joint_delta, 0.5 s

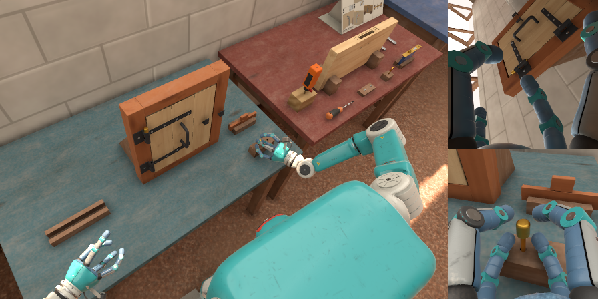R joints 44 63 -98 100 -67 -55 -82, 499 -302 78, 94 32 -14, 14 -70 -70, 29, tips 0 -21 123, 21 0 123, 0 21 123, -21 0 124. L joints 60 92 -114 104 38 62 22, 365 350 202, 42 -90 -8, -4 7 -100, 126, tips 0 74 123, 35 0 123, 0 -75 123, -5 0 122. Torso joints 440. Camera 43 304 1078, 41 -38 -83, -54 -83 11

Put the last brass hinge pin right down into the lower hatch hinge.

R499501500502499499500489t500506500i495500500m500495500r506500500 Lt500501500i500500500m500501500r500500500
